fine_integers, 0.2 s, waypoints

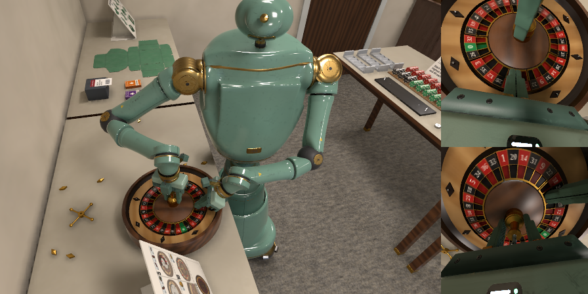R 293 -320 930, 0 0 -100, 40 92 0, 38. L 306 -229 893, -10 -66 -75, -99 15 -1, 0. Base. Camera 913 -245 1754, -72 11 -68, 12 99 3
29316,-31965,92961,6367,30744,-41,3776,30646,-22945,89316,16417,-19154,6294,23,0,0,0

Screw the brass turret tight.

29248,-31983,93021,12372,28867,-46,3279,30622,-22919,89325,16418,-19154,6294,0,3,2,1
